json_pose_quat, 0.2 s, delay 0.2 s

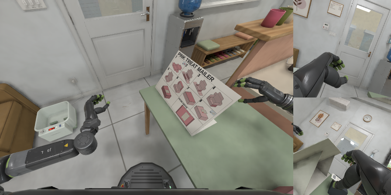R 437 -454 203, 50 59 -64, 41 49 77, 79, tips 15 -1 125, 21 94 126, 4 94 125, -13 94 121, -27 92 108. L 429 217 155, 83 -40 -38, -54 -73 -41, 28, tips 15 -25 124, 21 -68 125, 4 -68 125, -13 -69 121, -27 -71 109. Base. Head 0 49. Camera 79 -2 604, 63 0 -77, 0 -100 0
{"right": {"position": [0.437, -0.454, 0.203], "rotation": [0.146, 0.310, 0.850, 0.399], "gripper": 0.079, "thumb": [0.015, -0.001, 0.125], "index": [0.021, 0.094, 0.126], "middle": [0.004, 0.094, 0.125], "ring": [-0.013, 0.094, 0.121], "little": [-0.027, 0.092, 0.108]}, "left": {"position": [0.429, 0.217, 0.155], "rotation": [0.004, -0.744, 0.366, -0.559], "gripper": 0.028, "thumb": [0.015, -0.025, 0.124], "index": [0.021, -0.068, 0.125], "middle": [0.004, -0.068, 0.125], "ring": [-0.013, -0.069, 0.121], "little": [-0.027, -0.071, 0.109]}, "base": [0.000, 0.000, 0.000], "head": [0.001, 0.860]}

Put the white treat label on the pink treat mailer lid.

{"right": {"position": [0.502, -0.418, 0.157], "rotation": [0.182, 0.364, 0.818, 0.406], "gripper": 0.055, "thumb": [0.015, 0.012, 0.125], "index": [0.021, 0.083, 0.126], "middle": [0.004, 0.079, 0.125], "ring": [-0.013, 0.079, 0.121], "little": [-0.028, 0.079, 0.109]}, "left": {"position": [0.429, 0.218, 0.155], "index": [0.021, -0.069, 0.125]}}
